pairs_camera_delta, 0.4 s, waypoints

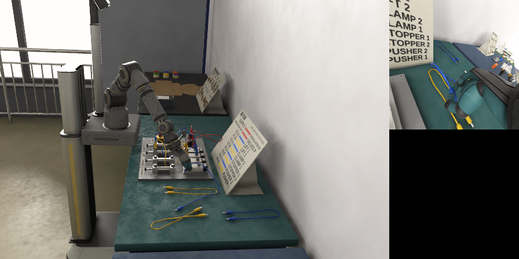R -33 183 1481, 17 85 50, 51 36 -78, 2, tips 15 28 90, 15 48 91, 5 38 52. Base. Camera 832, 6 -92 -39

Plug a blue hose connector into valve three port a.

position x=+35 y=-55 z=+87 rotation rx=+13.8 ry=+6.9 rz=-20.6 grip=-2 thumb thumb_x=+2 thumb_y=+18 thumb_z=-11 index index_x=+4 index_y=-17 index_z=-12 middle middle_x=+0 middle_y=-1 middle_z=+1 | base forward=+0 left=+0 turn_left=+0.0
